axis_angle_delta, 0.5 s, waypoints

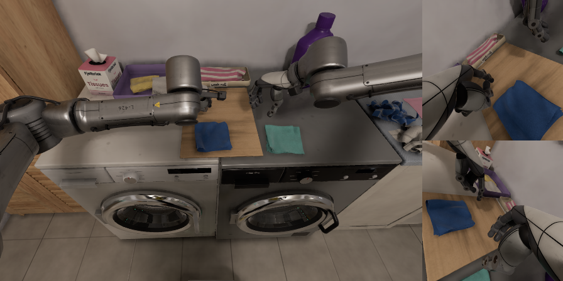R 636 -164 126, 3 2 -100, 75 66 3, 40, tips 14 23 134, 25 79 135, 7 79 135, -11 79 132. L 629 29 95, -3 1 -100, -99 14 3, 0, tips 27 -86 102, 32 -119 131, 6 -43 70, -11 -41 64. Base. Head 0 49. Camera 134 -1 549, 66 0 -76, 0 -100 0

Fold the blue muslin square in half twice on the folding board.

right position: 0.3 -1.5 1.1; rotation: -0.51 0.61 0.61 2.3; gripper: 4.0; thumb: 0.0 0.0 0.0; index: 0.0 0.0 0.0; ring: 0.0 0.0 0.0
left position: 2.0 -0.9 0.2; rotation: -0.01 -0.10 0.99 7.7; thumb: 0.0 0.0 0.0; middle: 0.1 0.0 -0.2; ring: 0.0 0.1 0.1
base: 0.0 0.0 0.0
